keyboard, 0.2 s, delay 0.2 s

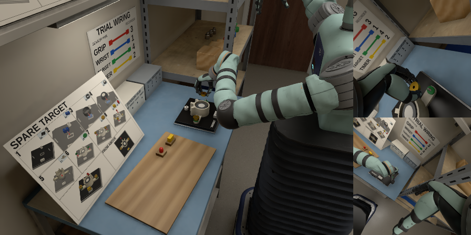R 351 278 1019, 30 94 -18, -81 34 47, 81, tips 13 -10 103, 18 89 104, 3 90 105. L 118 628 995, 0 100 0, 85 0 -53, 19, tips 13 -24 104, 20 -54 104, 5 -56 105. Base. Camera 712, 0 61 79, 100 0 0

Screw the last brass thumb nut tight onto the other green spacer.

L> d1 f4 w1 x15
